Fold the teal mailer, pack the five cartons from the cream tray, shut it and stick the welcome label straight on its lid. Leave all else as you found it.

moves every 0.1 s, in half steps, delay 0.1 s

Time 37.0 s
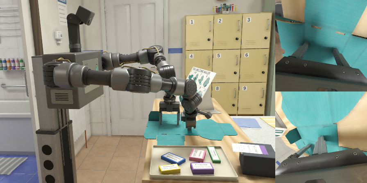C511 R567612554508582557488557419000e503537494 L544615582500600500599500486083e530520635

hold
R502482479 L499520498
R500460461496500500500
R498444452479500503500 L501522497
R495442460459500505532 L501524497
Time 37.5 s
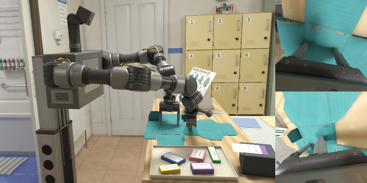C511 R567608550508582556489557418000e502534491 L544615582500600500599500486083e530520635

R505450467439502501500 L499526498
R516464467429504493500 L498526496
R525480467434504486500e507436598
R525490469447504484500e503460580
R517512479467502491500
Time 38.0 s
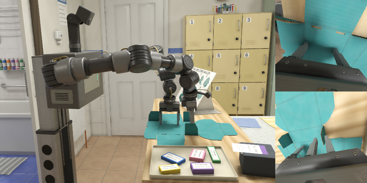C511 R568597541513598512487514402032e504515507 L544615582500600500599500486083e530520634

R509534491
R505548498
R503548503 L498526496
R504540505
R503532503499500498497
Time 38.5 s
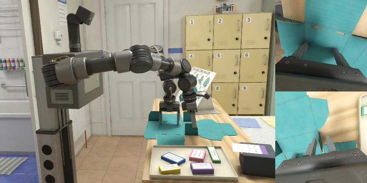C511 R570604539517599498487500401032e505518514 L544615582500600501599500486083e530520634

R504520500
R504510498500500500500
R504504498
hold
R504504498500500500497
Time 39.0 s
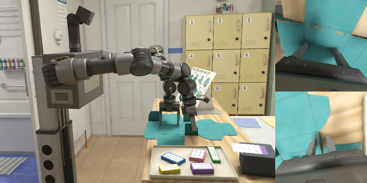C511 R570608540518598498487500401030e505520515 L544615582500600501599500486083e530520634

R504502498
R504502498501500502497
hold
R504504498500500500497
hold
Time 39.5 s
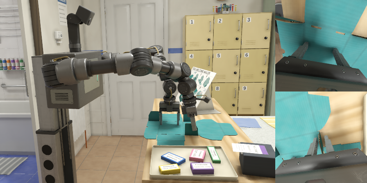C511 R570607540517598498487500401024e505520515 L544615582500600500599500486083e530520634

R504504498500500500497
hold
R504504498501500502497
hold
R504502498500500500497
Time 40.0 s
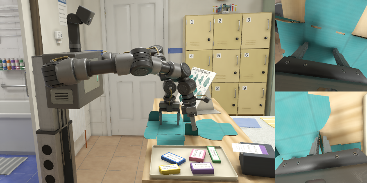C511 R570608540517598498487500401015e505520515 L544615582500600500599500486083e530520634

hold
R504502498500500500497
hold
R504504498500500500497
hold
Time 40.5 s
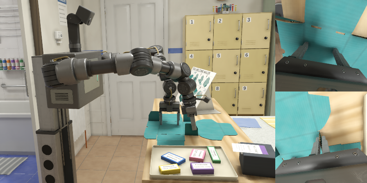C511 R570607540518598498487500401007e505520515 L544615582500600500599500486083e530520634

hold
R502504495 L499526498
R498498495
R492492497
R482482499499500498500
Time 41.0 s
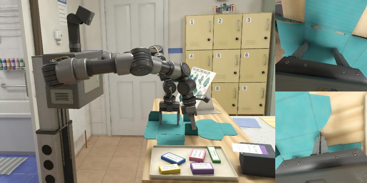C511 R570607540518598498487501401003e505520514 L544615582500600500599500486083e530520634

R472476502498498495500
R465474505497498488500
R462478504497498484500
R459484505497498479500
R455490507497498479500
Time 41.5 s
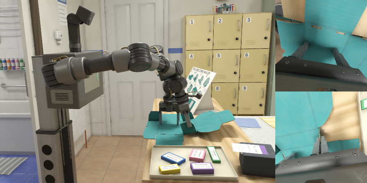C511 R563603541528596496486500401003e503514504 L544615581500600500599500484083e530520634

R453496508497498479500
R451504509497496479507
R453514508495496480500
R456522509496496482500
R464528507497498484500
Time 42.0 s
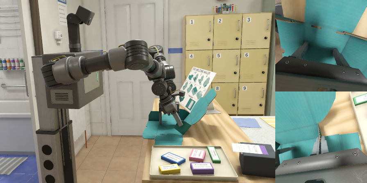C511 R553602542550587493486500401003e501512497 L543615581500600500599500483083e530520634

R470530507498498486521
R482524504
R497510499499500498500
hold
R504502500
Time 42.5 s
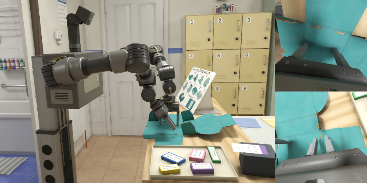C511 R546606543559580492487500401024e502515498 L543615581500600500599500483083e530520634

R504498500
R504492498
R499476498501500506500
R494460496502500514500e488454492
R484452494503500525500e483446481
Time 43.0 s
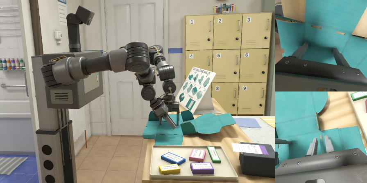C511 R546604543558581492487500401024e502513498 L543615581500600500599500483083e530520634

R475456487503500531497e480454470
R457476469506500539500e476470452
R444496449506500543500
R433508438507500545497 L504524500
R427514436507500545500 L504522500
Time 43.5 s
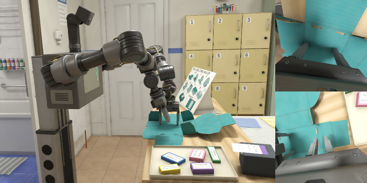C511 R536595537534594495487500401021e496503489 L543615581500600500599500483083e530520634

R428530451505500540497 L504520500
R429546468503500531500 L506518499
R436554480502500523497
R451550483502500519500
R473532488500500511497
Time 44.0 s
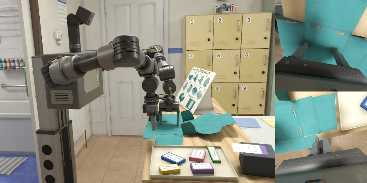C511 R518603526505600499487500401012e493508476 L544615581500600500599500484083e530520634

hold
R502504499501500502497
hold
R504502500500500500497
R502512504500502500500
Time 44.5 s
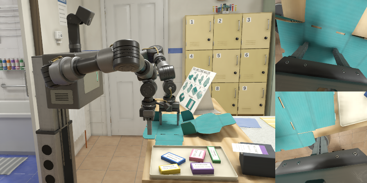C511 R514607525500600500487500401001e493511475 L544615581500600500599500484083e530520634

R496530511500504500500
R496542515500506500500
R500540515e514524516
R503534512e511518515
R502526505
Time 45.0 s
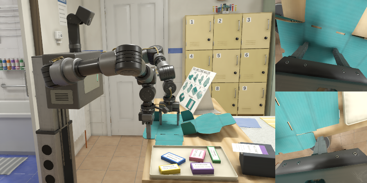C511 R513613528500600500484500401000e495516477 L544615581500600500599500484083e530520634

R503518503
R505508506
R506504508
R508504512
R507502510503500501500
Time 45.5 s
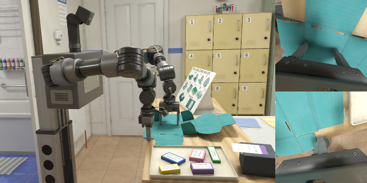C511 R513616529500600500484500401000e496518479 L544615581500600500599500484083e530520634

R507498506504500500500
R506492499508500499500
R507486501516500497500
R507482506527500497500
R506480508537500494500
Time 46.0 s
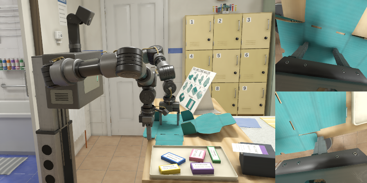C511 R513614530501600505484506401000e495518476 L544615581500600500599500485083e530520634

R505476515545500493500
R505474522551500492500
R508472532551500492500
R510474542547500492500
R512480556535500495500e482530480
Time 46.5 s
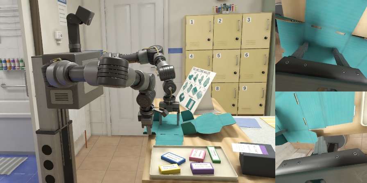C511 R514607534508589545486546412000e478527452 L544615581500600501599500485083e530520634

R513494569521500497500e514520516
R517504576
R516518580
R516524570
R511528550
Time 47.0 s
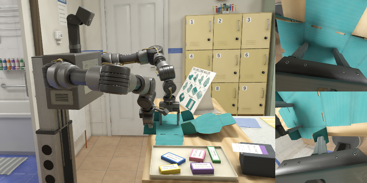C511 R516606551509582556487557419000e484530458 L544615581500600500599500485083e530520634

R508528533
R506524524
R506518517
R506510508
hold
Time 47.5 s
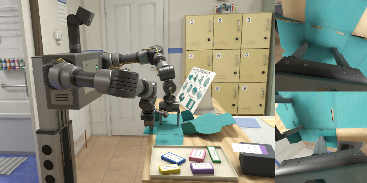C511 R518612560509582556487557419000e490535466 L544615581500600500599500485084e530520634

hold
R503482481 L503520501
R502460466498500501500
R500442456480500505500 L504522500
R493440459461500506532e521388546 L505524502
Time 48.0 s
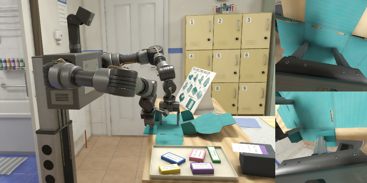C511 R517607556509583555486556418000e488529463 L544615581500600500599500485084e530520634

R491454471446504498500 L505526502
R489472481442510482500 L504526500
R483484481441512465500
R481486482443512451500
R483492486453508453500e526414679
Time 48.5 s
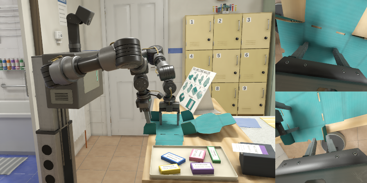C511 R513597549525596512484516403032e497503490 L544615581500600500599500485083e530520634

R489500490466502463500e511434671
R498522490482500480500
R503544492492500493500
R505554498 L505526502
R505552502
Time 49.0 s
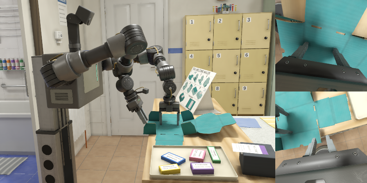C511 R510600547547588492484500401032e500498513 L544615581500600500599500485083e530520634

R506542504
R505532502500500500497
R504518500
hold
R506502499500500500497
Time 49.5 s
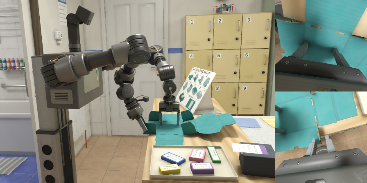C511 R510609548547588492484500401029e503507516 L544615581500600500599500485083e530520634

hold
R504502500501500502497
hold
R506502499500500500497
R506504499500500500500
